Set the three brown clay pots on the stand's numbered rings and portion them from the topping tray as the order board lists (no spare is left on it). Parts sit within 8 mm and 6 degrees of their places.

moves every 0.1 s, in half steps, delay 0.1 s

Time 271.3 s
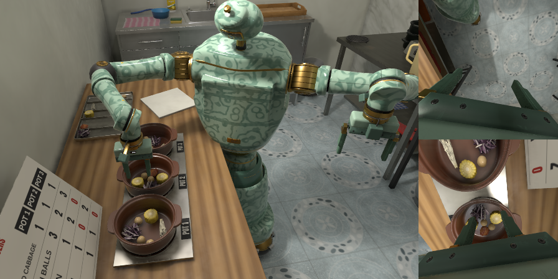C537 R437674436500600500401500484055e401613502 L609643417500600500596500472110e656613466

R448498591
R447500589502504499500
R446500590502504499500
R446498590503504501500
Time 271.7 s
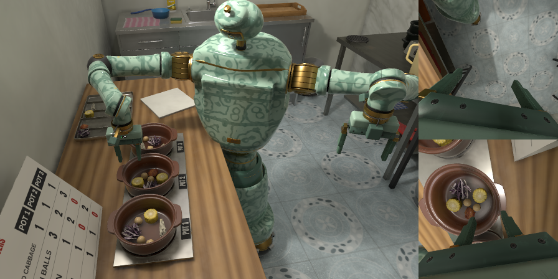C537 R426674456501600500401501488055e394615524 L609643417500600500596500472110e656613466

R446498590503504501500
R446498590500504500500
R446502591502504499500
R447504593503504501500
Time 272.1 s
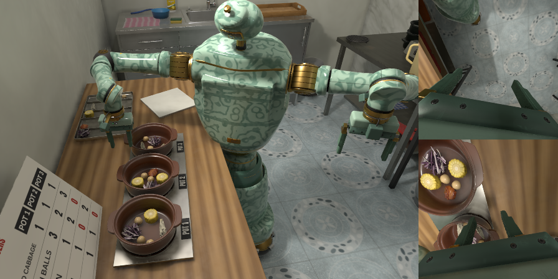C537 R414674475501600500400501491055e394621548 L609643417500600500596500472110e656613466

R450504594503504501500
R451502596503504501500e533540598
R454500597503506501500
R455498596
